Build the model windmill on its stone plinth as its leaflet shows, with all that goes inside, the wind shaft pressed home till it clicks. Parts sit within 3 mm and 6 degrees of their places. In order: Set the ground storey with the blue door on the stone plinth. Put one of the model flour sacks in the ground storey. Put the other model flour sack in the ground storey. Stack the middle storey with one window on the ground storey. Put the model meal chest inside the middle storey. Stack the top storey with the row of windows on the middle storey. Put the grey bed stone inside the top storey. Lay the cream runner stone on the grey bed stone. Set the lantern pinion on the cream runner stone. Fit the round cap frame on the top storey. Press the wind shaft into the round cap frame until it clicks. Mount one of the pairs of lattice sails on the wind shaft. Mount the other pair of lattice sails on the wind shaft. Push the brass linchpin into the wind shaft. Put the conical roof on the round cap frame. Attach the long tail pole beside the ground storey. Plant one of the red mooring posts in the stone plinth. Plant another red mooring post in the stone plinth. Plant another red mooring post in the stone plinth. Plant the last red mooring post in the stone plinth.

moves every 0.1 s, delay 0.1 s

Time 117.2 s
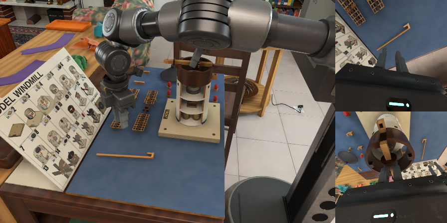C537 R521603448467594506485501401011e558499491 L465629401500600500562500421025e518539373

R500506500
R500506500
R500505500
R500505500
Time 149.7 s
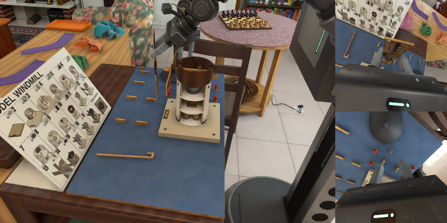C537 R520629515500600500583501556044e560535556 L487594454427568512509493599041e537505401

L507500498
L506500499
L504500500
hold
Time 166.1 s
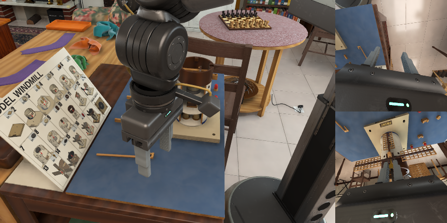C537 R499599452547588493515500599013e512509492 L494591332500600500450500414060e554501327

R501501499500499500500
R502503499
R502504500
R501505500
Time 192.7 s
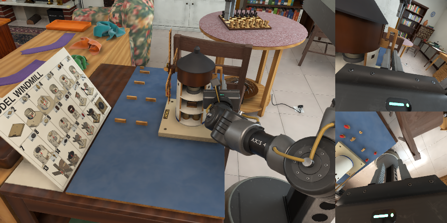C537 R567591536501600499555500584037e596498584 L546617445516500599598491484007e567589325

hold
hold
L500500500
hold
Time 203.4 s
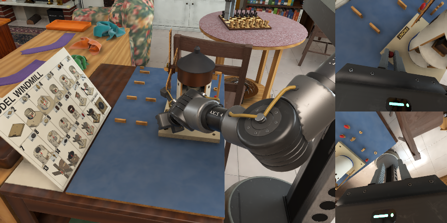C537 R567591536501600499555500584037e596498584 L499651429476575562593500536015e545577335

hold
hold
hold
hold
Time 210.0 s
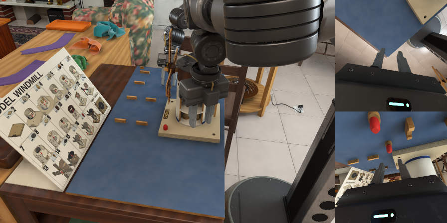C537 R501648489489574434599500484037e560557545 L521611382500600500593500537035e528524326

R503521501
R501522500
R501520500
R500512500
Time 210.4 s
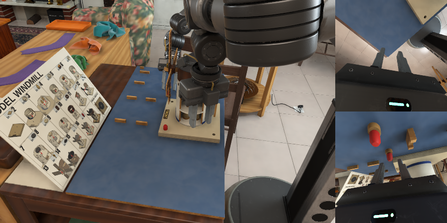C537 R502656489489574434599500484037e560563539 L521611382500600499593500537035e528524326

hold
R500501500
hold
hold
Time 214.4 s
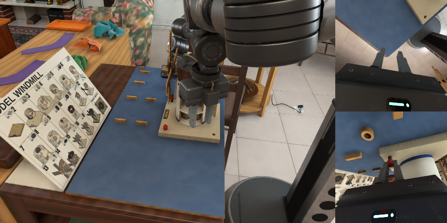C537 R505653472490574434599500485014e559562539 L521611382500600500593500537035e528524326

R500500500500500500500
hold
hold
hold
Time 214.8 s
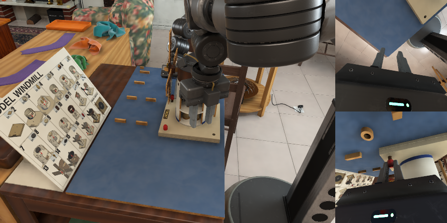C537 R505653472489574434599501485014e559562539 L521611382500600500593500537035e528524326

hold
R501500500
hold
R500498500
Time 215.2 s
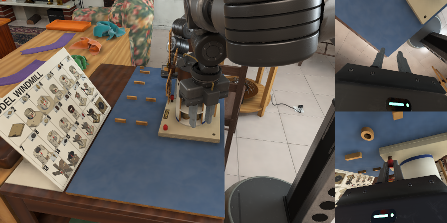C537 R505653472489574434599501485014e559562539 L522611382500600500593500537035e528524326

R500495500
R500494500
hold
hold
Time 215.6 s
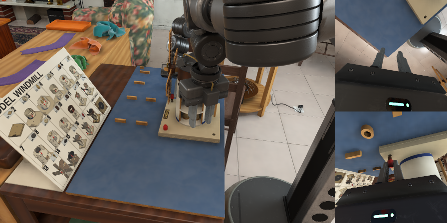C537 R505652472489574434599501485014e559561540 L521611382500600500593500537035e528524326

hold
hold
R500501501
R501502501501500499500
R501503501
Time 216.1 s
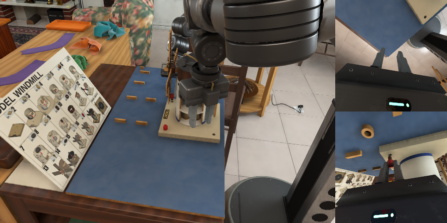C537 R505652472490574434599500485014e559561540 L521611382500600500593500537035e528524326

R501504500
R501505500
R501505500
R500506500
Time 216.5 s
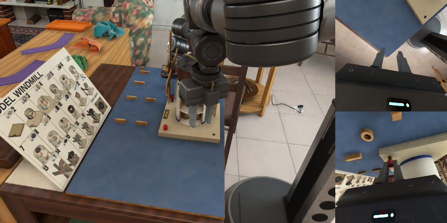C537 R506653472490575434599500485014e559562539 L521611382500600500593500537035e528524326

R500508500
R500500500500500500500
hold
hold
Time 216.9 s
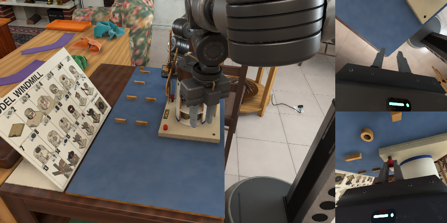C537 R506653472490574434599500485014e559562539 L521611382500600500593500537035e528524326

hold
hold
hold
R500497500
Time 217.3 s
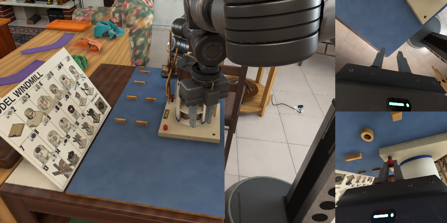C537 R506653472490574434599500485014e559562539 L521611382500600500593500537035e528524326

R499494500
hold
hold
hold
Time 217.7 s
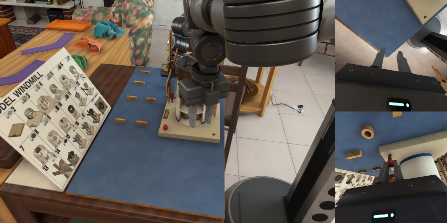C537 R505652472490574434599500485014e559561540 L521611382500600500593500537035e528524326

hold
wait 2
R501501501
R501502501501500500500
R501504500
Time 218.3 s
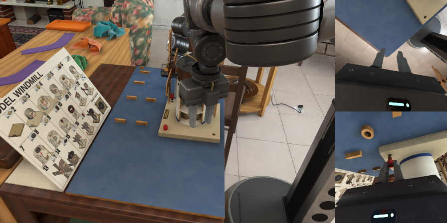C537 R506652472490574434599500485014e559561540 L521611382500600500593500537035e528524326

R500505499
R501506500
R501505500
R501507500
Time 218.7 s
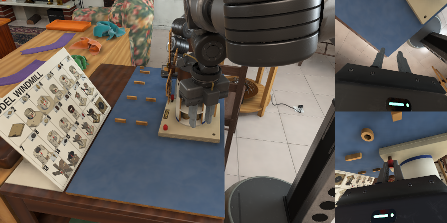C537 R506653472490575434599500485014e559562539 L521611382500600500593500537035e528524326

R501509500
R500500500
hold
hold
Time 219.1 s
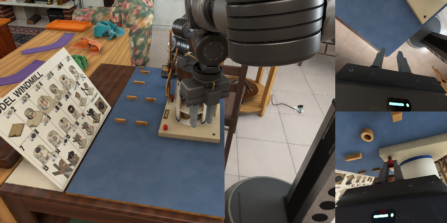C537 R506653472490575434599500485014e559562539 L522611382500600500593500537035e528524326

hold
hold
hold
hold
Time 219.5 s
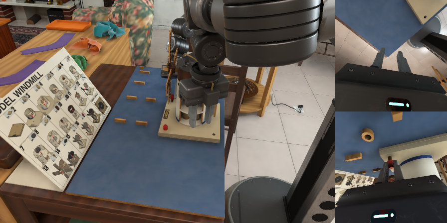C537 R506653472490575434599500485014e559562539 L521611382500600500593500537035e528524326

R500499498
R500499497499500500500
hold
hold
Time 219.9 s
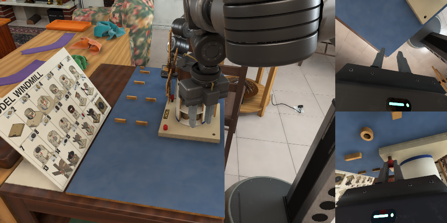C537 R505653472490575434599500485014e559562539 L521611382500600500593500537035e528524326

R500502500
R500504500
R500505500
R500507500
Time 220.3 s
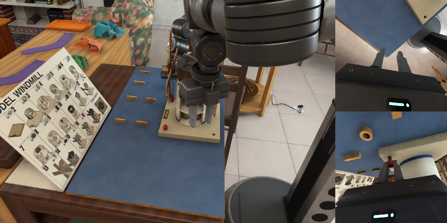C537 R506653472490574434599500485014e559562538 L522611382500600500593500537035e528524326

R500508500
R500500500
hold
hold
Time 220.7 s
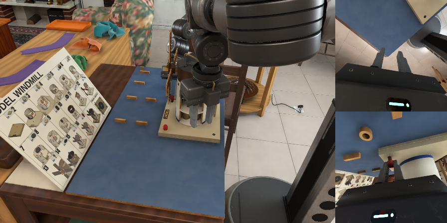C537 R506653471490574434599500485014e559562539 L522611382500600500593500537035e528524326

hold
hold
hold
R500497500
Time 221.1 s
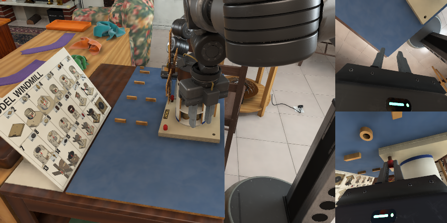C537 R506653471490574434599500485014e559562538 L521611382500600499593500537035e528524326

R500494500
hold
hold
hold
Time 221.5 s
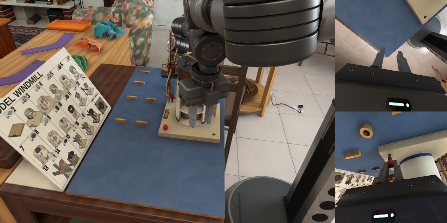C537 R505652471490574434599500485014e559562539 L521611382500600499593500537035e528524326

hold
hold
R500500500495500501500
R500500500491500502500
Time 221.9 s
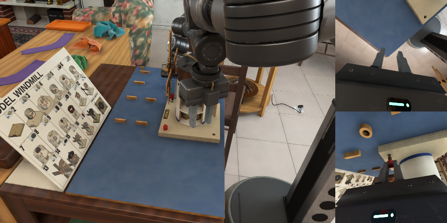C537 R506652471490574433599500485014e559562539 L521611382500600500593500537035e528524326

R500500500489500502500
R499499499491500502500
R500500499495500501500
hold
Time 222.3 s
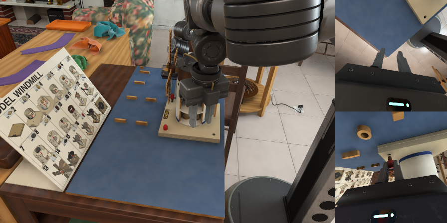C537 R505652471488564424599501485014e562566540 L521611382500600499593500537035e528524326

hold
hold
hold
R500501500
R500502500499500500500
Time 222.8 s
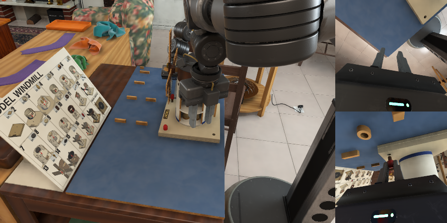C537 R505652471488564424599501485014e562566540 L521611382500600499593500537035e528524326

R500503500
R500504500
R500504500
R500505500
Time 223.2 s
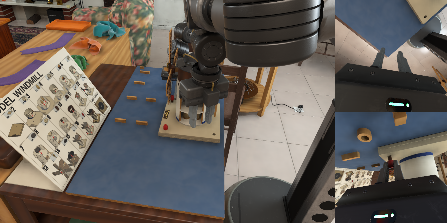C537 R505653471488563424599501485014e563567539 L521611382500600500593500537035e528524326

R500505501
R500505500
R500505500
R500505500
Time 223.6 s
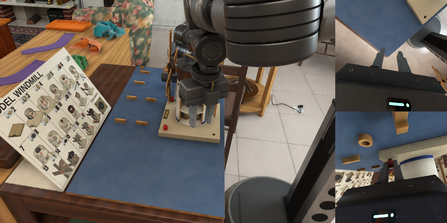C537 R505655471488563424599501485014e562568537 L521611382500600500593500537035e528524326

R501504500
hold
hold
R501502500501500500519
hold
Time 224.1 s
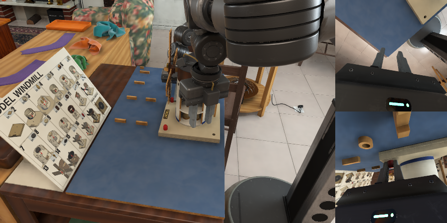C537 R505656471488563424599501485014e563569537 L521611382500600500593500537035e528524326

hold
R501502500500500499500
hold
hold
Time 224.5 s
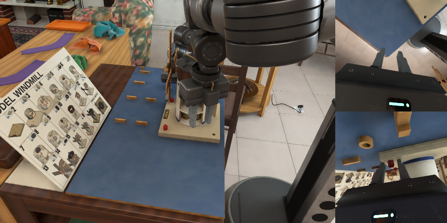C537 R505656471488564424599501485033e562569537 L521611382500600500593500537035e528524326

R501498505
R502491513
R503481525505500500500
R504474537513500499500
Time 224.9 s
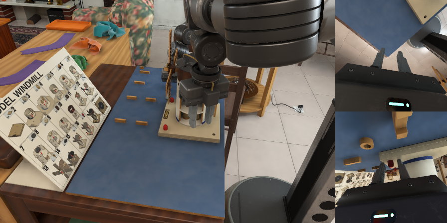C537 R506654474488564424599500485033e563566542 L521611382500600500593500537035e528524326

R502473547520500497500
R500477551524501496500
R495485549525501496500e486459507
R489495545523500496500e484469493
